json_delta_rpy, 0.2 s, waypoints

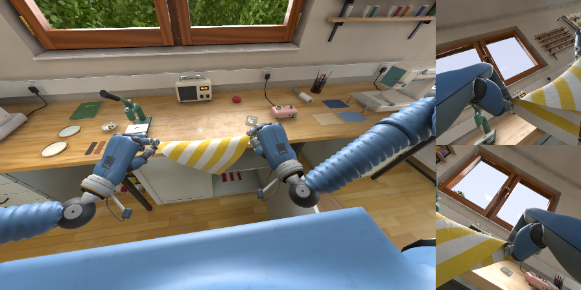R 561 -228 966, 84 12 -53, 52 7 85, 0, tips 23 62 198, 31 82 200, 11 72 101, -18 69 90. L 561 199 965, 76 -37 -53, -48 23 -85, 0, tips 25 -62 198, 30 -84 201, 11 -72 102, -18 -69 90. Head -8 46. Camera 97 -11 1414, 68 -10 -72, -14 -99 0

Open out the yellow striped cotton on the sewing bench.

{"right": {"position": {"x": 16.8, "y": 0.2, "z": 4.7}, "rotation": {"roll": 0.0, "pitch": 0.5, "yaw": 0.0}, "thumb": {"thumb_x": 7.7, "thumb_y": 32.2, "thumb_z": -12.7}, "index": {"index_x": 7.0, "index_y": -33.0, "index_z": -15.1}, "middle": {"middle_x": 0.0, "middle_y": -0.5, "middle_z": 0.7}, "ring": {"ring_x": 0.0, "ring_y": 0.1, "ring_z": 0.0}}, "left": {"position": {"x": 16.8, "y": -1.1, "z": 5.4}, "rotation": {"roll": 0.0, "pitch": 0.5, "yaw": 2.0}, "thumb": {"thumb_x": 5.7, "thumb_y": -32.8, "thumb_z": -13.1}, "index": {"index_x": 6.9, "index_y": 35.1, "index_z": -15.8}, "middle": {"middle_x": 0.0, "middle_y": 0.7, "middle_z": 0.3}, "ring": {"ring_x": 0.0, "ring_y": -0.1, "ring_z": 0.0}}}
